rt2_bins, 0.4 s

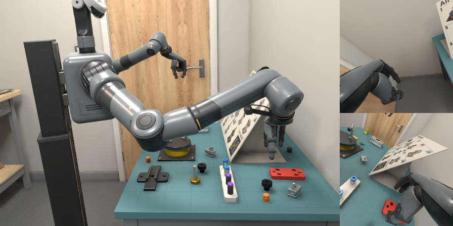R 547 -480 98, 0 1 -100, 53 85 1, 66, tips 17 6 124, 27 87 125, 6 88 125, -16 88 121. L 514 289 224, 1 0 -100, -98 -17 -1, 8, tips 17 -29 124, 25 -64 125, 6 -43 75, -13 -40 67. Base. Camera 37 -1168 467, 26 92 -28, 96 -29 -6

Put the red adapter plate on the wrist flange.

0 159 121 95 128 128 148 81 128 128 128 128 128 128 128 128 128 128 128 128 128 128 128 128 128 128 233 128 128 128 128 128 128 128 128 128 128 128 128 128 128 128
